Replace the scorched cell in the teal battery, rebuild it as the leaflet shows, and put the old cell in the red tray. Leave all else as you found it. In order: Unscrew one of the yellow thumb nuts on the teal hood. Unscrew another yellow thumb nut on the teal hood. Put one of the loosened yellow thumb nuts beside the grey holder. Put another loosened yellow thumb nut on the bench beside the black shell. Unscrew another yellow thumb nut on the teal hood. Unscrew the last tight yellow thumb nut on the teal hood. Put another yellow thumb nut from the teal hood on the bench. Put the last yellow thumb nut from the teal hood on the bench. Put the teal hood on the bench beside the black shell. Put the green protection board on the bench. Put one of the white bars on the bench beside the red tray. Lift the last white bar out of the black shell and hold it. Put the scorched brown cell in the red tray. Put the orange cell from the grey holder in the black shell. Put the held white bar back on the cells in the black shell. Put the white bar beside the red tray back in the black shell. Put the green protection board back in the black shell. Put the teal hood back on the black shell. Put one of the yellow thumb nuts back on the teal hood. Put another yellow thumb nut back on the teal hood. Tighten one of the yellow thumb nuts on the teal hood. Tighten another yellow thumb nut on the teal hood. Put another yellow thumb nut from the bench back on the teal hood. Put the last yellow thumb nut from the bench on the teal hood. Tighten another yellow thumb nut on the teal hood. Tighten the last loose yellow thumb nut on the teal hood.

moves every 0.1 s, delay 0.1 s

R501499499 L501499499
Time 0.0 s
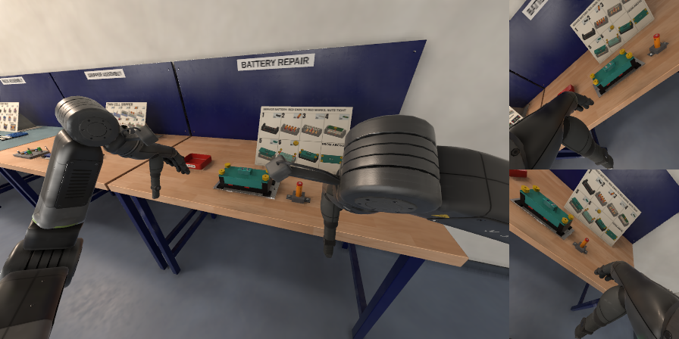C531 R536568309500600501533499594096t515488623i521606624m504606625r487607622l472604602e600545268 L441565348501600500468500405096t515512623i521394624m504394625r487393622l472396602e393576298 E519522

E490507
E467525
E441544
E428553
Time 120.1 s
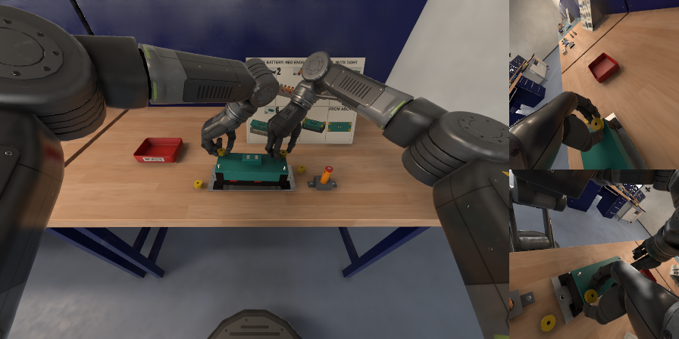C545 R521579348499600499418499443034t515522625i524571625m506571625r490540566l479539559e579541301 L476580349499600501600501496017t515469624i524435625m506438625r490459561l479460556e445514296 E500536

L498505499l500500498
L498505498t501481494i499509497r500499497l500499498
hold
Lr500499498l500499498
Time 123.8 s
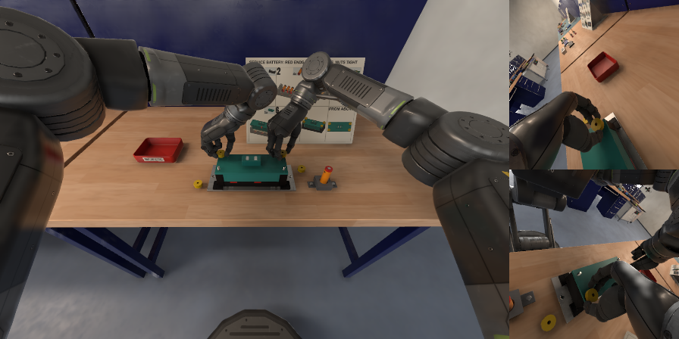C545 R521579348499600499418499443024t515527625i524566625m506566625r490540566l479539559e579541300 L476582349499600501600501496017t514469624i524436625m505439625r489457556l478458551e445514296 E500536

Ri500495500m500495500
R499499500t500506498i500498499m500498499 L498499499
Rt501516496i499496498m500496498r500500498l500501498
Rt502523493i498493497m499493496r500500497l501500497 Lt500486496
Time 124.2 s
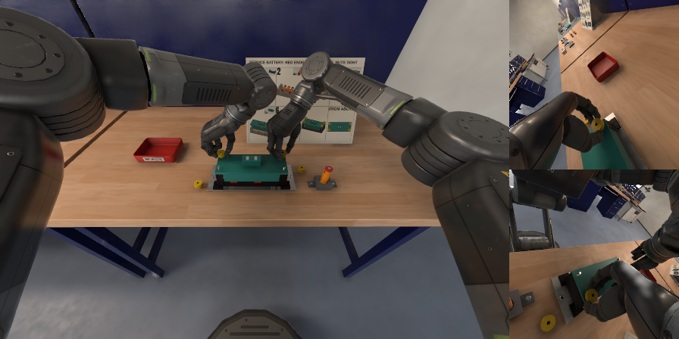C545 R521579349499600499418499443021t515527625i524562626m506563626r490540566l479539559e578541301 L476582349499600501600501496018t514470624i524436625m507439625r489457556l478458551e445514296 E500536

R499498499500504500500t502524492i498490497m499490496 L499499499500503500500t500483495i499506498m499508496
R499498498500522500500t502522493r500500497l501501498 L499499500500522500500t501481494i498507498m499509496
R499498498501542500500t501518494i499491497m500491496r500500497l501500498e545495483 L500499500500543500500
R499498498501552500500t501515496i499493498m500493497l500500498 L500499499500553500500i499508497m500510495e457493491
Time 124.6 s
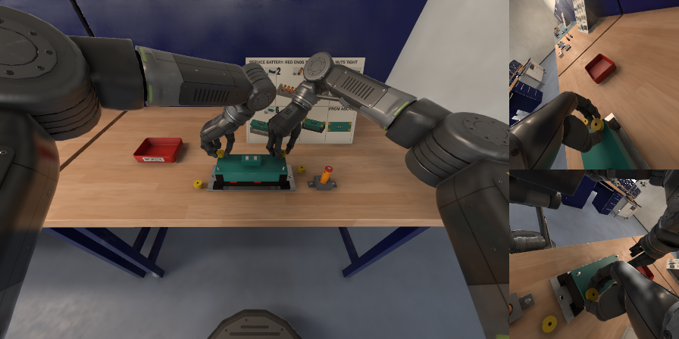C545 R521580349500600499411499454018t516530624i524562625m506563625r490540563l479539556e583541299 L476582349499600501599501483017t513470624i524436625m506438625r489457556l478458551e442513295 E500536

R499498499500551501500t501517495m500492497r500500497l500500498 L500499499500551500500
R499498499500532501500t502519494i498492498m500490496l500500498 L499499499501532500500
R499498499500512501500t502521492i498491497m500489495r500501497l500501498
Rt502518494i498493497m500490496l500501498
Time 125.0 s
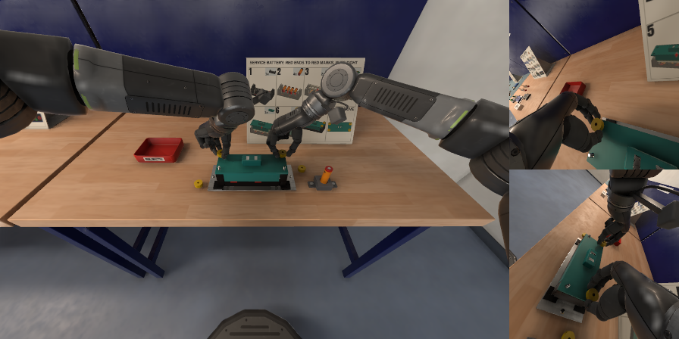C545 R522580350499600500402499517018t515530624i524562625m506564625r490540559l479540554e599537291 L476582350500600501567501426017t514469624i524436625m506438625r489457556l478458551e427511292 E500536

Rt502515496i499494498m500492497
Rt502512497i499495499m500494498 Lt502486496i499506499m500508497
R500498500t500504499i500498500m500498499 Lt501495499i499502500m500503499
Rt500500499i500501500m500501500r500500501l500499501 L501499499t500501500i500499500m500499500
R500499499t500499500m500501500 Lt500501500m500499500
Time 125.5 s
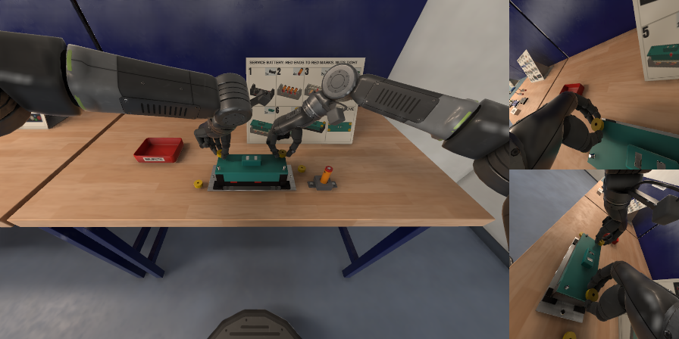C545 R522579350499600500402499519019t515529625i524563625m507565625r491541557l479541552e599537291 L476582350500600502566501425018t514470624i524435625m507438625r489457556l478458551e426511292 E500536

R500499499500504500500t500499500i500502500m500502500 L500499499500503500500t500502500i500498500m500498500
R500499499500519500500t500498500i500502500m500502500e507486492 L500499499499519500500t500502500i500498500m500498500
R500499499500536499500t500495500i500506500m500505500r500500501l500500501 L500499499499535499500t500506500i500494500m500493500r500501501l500501501
R499498498501542499500t500494500i500506500r500498503l501499502e505464484 L499498499500542499500t501505500i500495500m500492499r500500503l500500503
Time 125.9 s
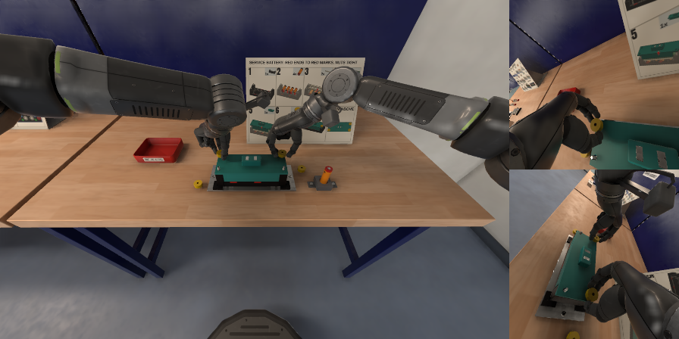C545 R522580350499600500407499537024t515527624i524565625m507567625r491541558l478540553e600535289 L476582350500600501551501414024t513472624i524433625m506434626r489457556l478458551e423511291 E500536

R498499498501541500500t500496500i499505500r500498503l501499505 L498499498501541500500t501504500i500497500r500502506l500501504
R499498499500539501500r500498503e489464491 L499499499500539500500m500498500r500501503l501502506
R500499499500540501500i500501500m500501500r500500502 L499500499500539500500r501503504
R500499500500540500500r500500502l500500502e480477500 L499499500500540499500r500501505l501501502e472517491
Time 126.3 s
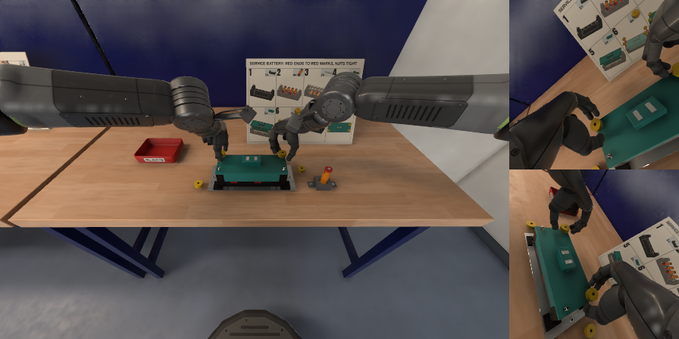C545 R523580350499600501444499583033t515522624i523571625m507571625r491539562l479539557e601520284 L477582350500600500494500400033t514477624i524429625m506428625r490459561l478460556e408516287 E500536

R499499499500541500500e478491508 L499499499500541499500m500501500l500500502
R499499499500541500500r500500502 L499499499500540500500r500500502
R500499499500541500500l500501501 L500499499500540500500r500500501
R500498500500542500500 L500498500500541500500e492538508
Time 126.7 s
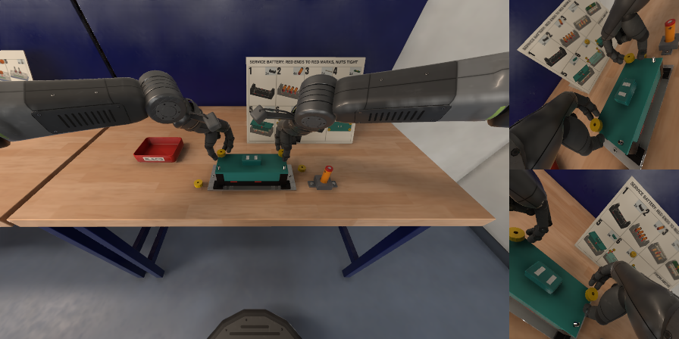C545 R523579350500600501500499600034t515522624i524571625m507571625r491539564l479539559e592512285 L477581349500600500439500420033t514477624i524429625m506429625r490460565l478460559e398523284 E500536

R499498499499543500500r499501501 L499500499500543500500l501501501
R499499498499545500500 L499501499500544500500
R500500498499547500500 L501499500500547500500
R501499498500549500500r500501501e459512516 L502499499500549500500
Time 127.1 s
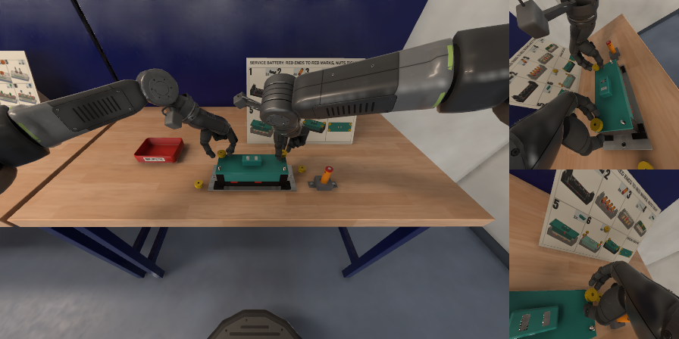C545 R524579350500600501560499580034t515522624i524571625m507571625r490540565l479539560e577509290 L477582349500600499404500471033t514477624i524429625m506429625r490460566l479461560e398537288 E500536

R500499498499550500500 L501500499500550500500
R500500498499551500500 L501499499500551500500
R500500498499550500500 L501498499500551501500e556499523
R501500498499548500500 L502498499500549501500
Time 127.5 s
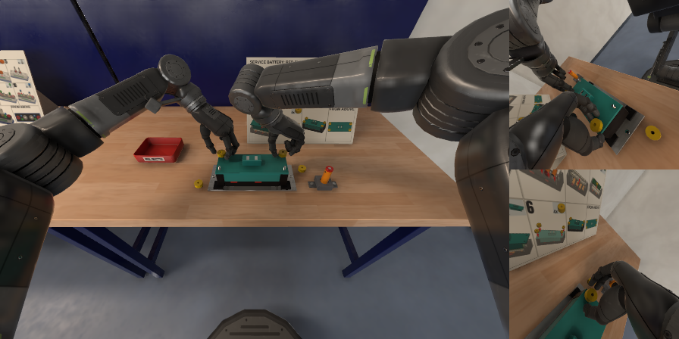C545 R524579348501600501598499520034t515522624i524571625m507571625r490540566l479539560e561514295 L476582348501600499410501543033t514477624i524429625m506429625r490460566l479461560e412544298 E500536

R501500498499545500500 L502498498501546501500
R501501498500536500500e476520506 L501500498501537501500e549491509
R500500498500520500500 L500499499500521502500
hold
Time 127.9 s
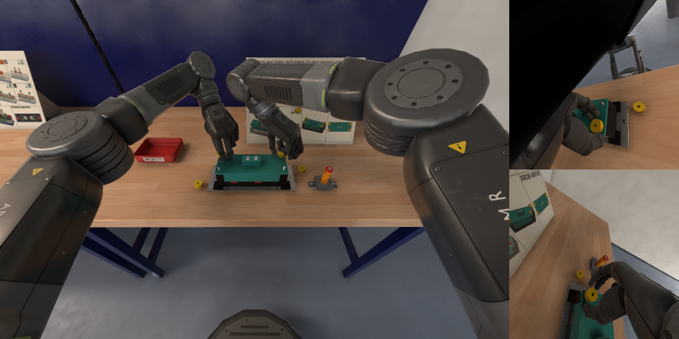C545 R523580348501600500593499462034t515522624i524571625m507571625r490541566l479539560e549522298 L476582348501600499449501586033t514477624i524429625m506429625r490460566l479461560e434541303 E500536

hold
L500499498
hold
hold
hold
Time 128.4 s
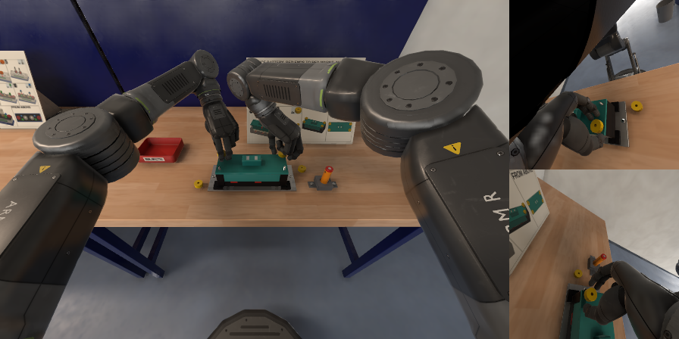C545 R523580348501600500592499461034t515522624i524571625m507571625r490541566l479539560e548523299 L476582348499600499451501587033t514477624i524429625m506429625r490460566l479461560e437540304 E500536

hold
R502499499 L501499498
L502499498
hold
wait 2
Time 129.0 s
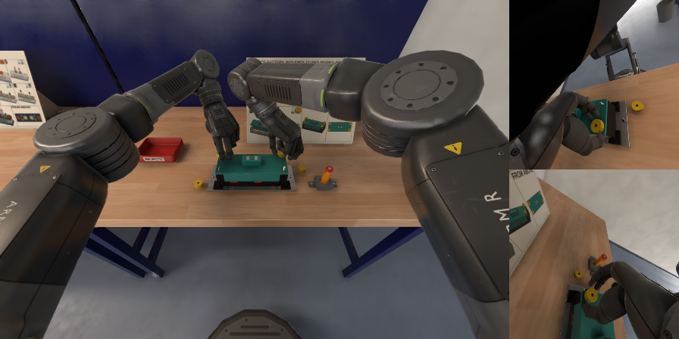C545 R524580348501600500592499461034t515522624i524571625m507571625r490541566l479539560e548523299 L476582348499600499451501587033t514477624i524429625m506429625r490460566l479461560e437540304 E500536

Rt500505500i500496500m500495500 Lt501497500i499504500m500504500
R501498499i500495500 L500498499t501496500m500505500
Rt500505500i500495500m500494500 Li500504500
Rt500504500i500495500m500494500 L501499499t500497500i500504500m500505500
Rt501500500i500495500m500494500 L501500498t500497500i500504500m500505500
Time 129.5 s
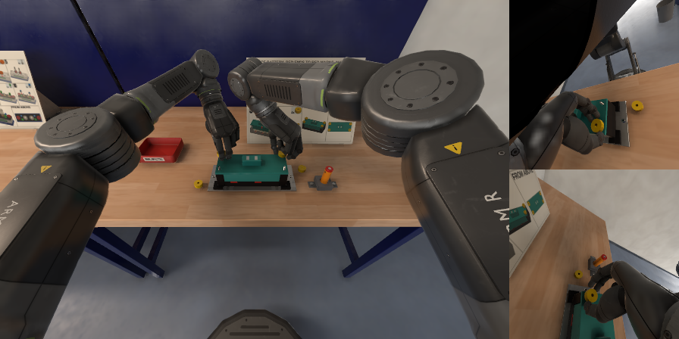C545 R524579348501600500592499461025t515526624i524567625m507567626r490541566l479539560e548523299 L476582348499600499450501587026t515474624i523433625m506433625r490460566l479461560e438540304 E500536

Rt500499500i500495500m500494500 Li500504500m500505500
R500499498i500495500m500499500 Lt500502500i500505500m500505500
R500499498500497500500i500494500 L500499498501496500500i500505500m500499500
R500499499500477500500t501506499i499498499m499496498 L500499499501477500500t500496499i500501499m500502499
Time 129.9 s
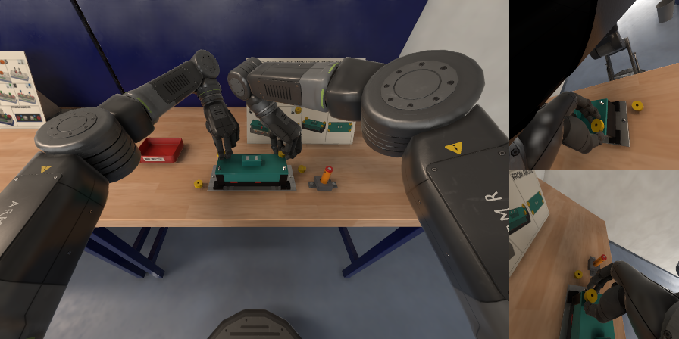C545 R524579348501600500592499461021t515525625i524562626m507562626r490541566l479539560e548523299 L476582348499600499450501587021t515474624i524437625m506438626r490460566l479461560e438540304 E500536

R499499499500456500500t501513497i498496498m499493497r500500497l500500498 L499499499500456500500t501487497i499504498m500505497r500499498l500499498e446502489
R499499499500445500500t501512497 L499498499500445499500t502479494i498508496m499509496r500500497l501500497
R499499498500444500500t500512497i499494498m500493498r500500497l501500497 L499498498500443499500t502480494i498510497m499510496e438497477
R500499498500443501500t499513496i499491497m500492497r500500497 L500498498501442499500t503481494r500500497l501500497
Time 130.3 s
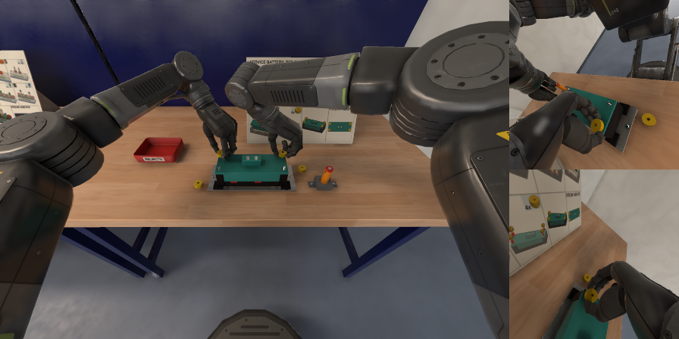C545 R524580348501600500599499513019t516528624i523562626m506562625r490540564l479540558e557516296 L477582348499600499414499551018t514471623i524438625m506439625r490460564l479461558e419541300 E500536

R500499498500444501500t499515496i499490497m500491496r500500497l501501498 L501498498501443499500r500500497e455485472
R501499498501448500500t500517495m500489495r500500497l500500498 L501497498501447499500l500500498e468475474
R501499498501453500500t501519494i498489496r500500497l500500498 L501497498501453499500r500500497l500500498
R501499499500457501500t502520494m499488495l500500498 L501498498501457499500e492469483
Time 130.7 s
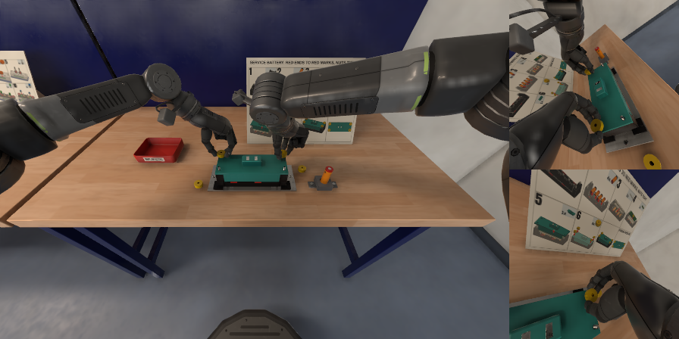C545 R524580349501600501559499581018t514529624i524561625m506561626r490540561l479540555e576512291 L477582349499600499404499472017t514471624i524438625m506439625r490460561l479461555e400534289 E500536

R501499499499459501500r500501497l500501498 L501498499501458499500r500499497l500499498
R501499499500461501500l500501498 L501497498500460499500
R501498499500460501500 L501497498500459500500
R501499499500459500500r500501498l500501498e528517492 L501498498500458500500r500499498l500499498e519477502
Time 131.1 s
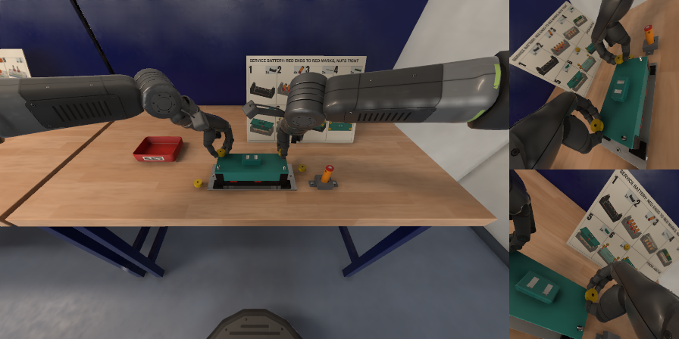C545 R523579349500600501502499600017t514529624i524561625m505561625r490541558l478541553e592516287 L477581348501600500437500422017t514471623i524438625m506439625r490460558l479460553e398521283 E500536

R502499499500459500500 L501498499501458501500e520490509
R501500499500460501500 L501498499501459501500
R502500499499461501500r499502499 L501499499501459500500t504482495r499498499l500499499
R502500499499461501500e506524505 L501499499500460500500
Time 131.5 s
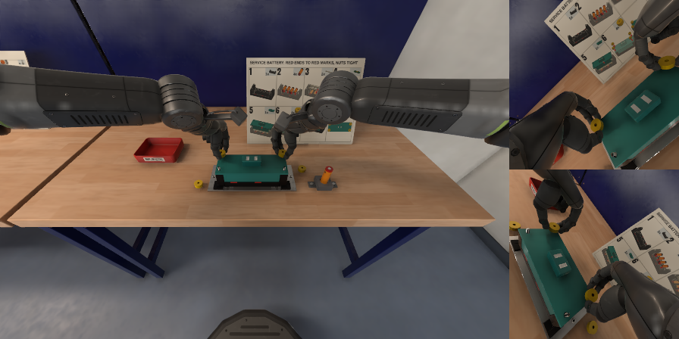C545 R523579350500600502445499583017t514529624i524561625m505561625r490542556l478542551e602524285 L477582349501600500493500400017t514470623i524438625m505439625r490459556l478459551e406515285 E500536

R502500500499460501500 L501498499500459501500e540488512
R501500500499458500500 L501498499500457501500
R501499500499454500500 L501498499500454501500
R501500500499449500500e469521523 L501499499500449500500e549502514
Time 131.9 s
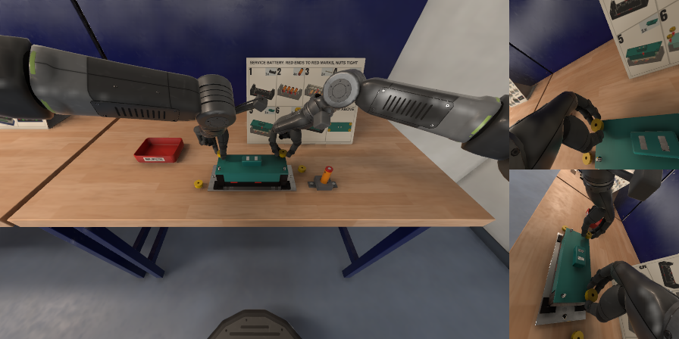C545 R522579350500600501408499538017t514529624i524561625m505561625r490543555l478542551e602534289 L476582350501600501550501414017t515471624i524438625m505439625r490457556l478458550e421510290 E500536

R500500500499445500500 L501498500500444501500
R501500499500444500500 L501498499500443501500
R501499499500443500500e437504522 L501499499500443500500t501482494e543520514
R501499500500444500500 L500499499500444500500
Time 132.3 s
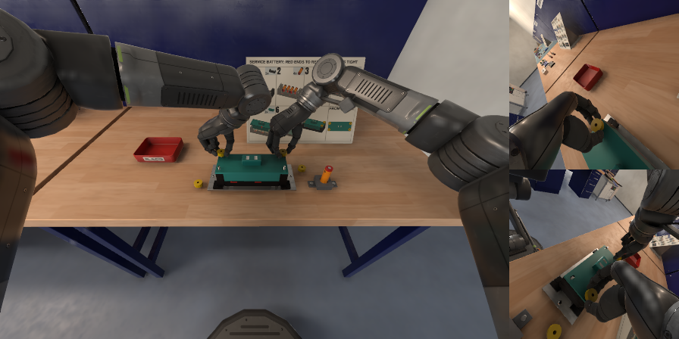C545 R521579349499600500407499462017t515529624i524561625m505561625r490543555l478542551e586541299 L476581350500600502597501474017t516470624i524438625m505440625r490457556l478458550e440513295 E500536

R501498499500452499500e432493512 L500498499500452500500
R500498499499472499500 L500498498499472501500
R501494499 L500496498500490501500
R501494498e493494499 L501495498
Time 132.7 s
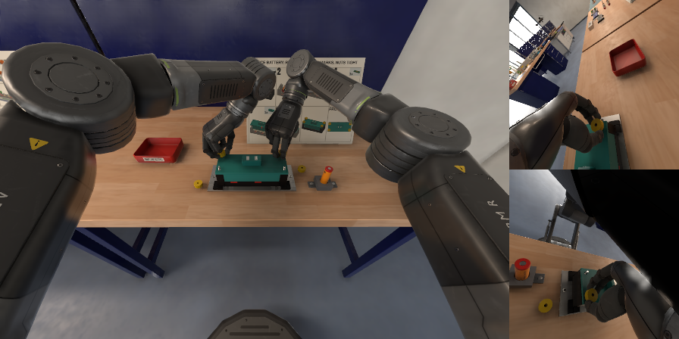C545 R522579348498600499449498414017t515529624i524561625m505561626r490543555l478542551e562540303 L476581349499600501593501538017t515470624i524438625m505440625r490457556l478458550e451521299 E500536

R501495498 L501495498
Rt501518494
Rt500512496i498492497m501491496
hold
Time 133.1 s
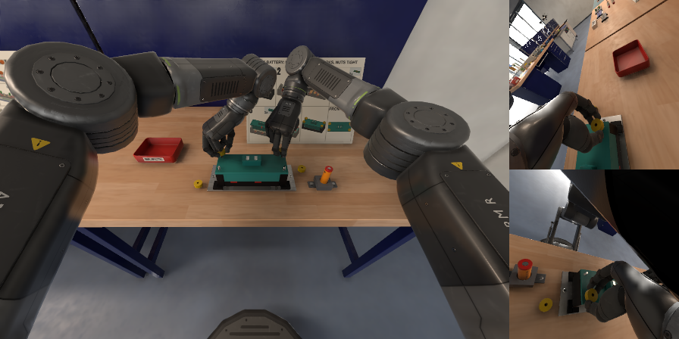C545 R522577349499600499450498414017t515529624i524561625m505561626r490543555l478542551e561538303 L476580349498600501592501539017t515470624i524438625m505440625r490457556l478458550e451521299 E500536

Ri498493498
R500499498t501515496m500492497
hold
L499499499
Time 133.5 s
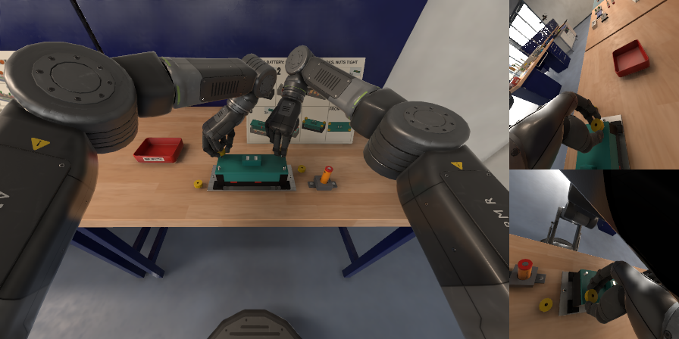C545 R522577348499600499450499414018t513527624i523560625m507561625r490543555l478542551e561538303 L476580349498600501592501539017t515470624i524438625m505440625r490457556l478458550e451521299 E500536

hold
hold
R502493499500512500500 L497492499500512499500
R505487502500526500500 L494486500500526499500e485480492
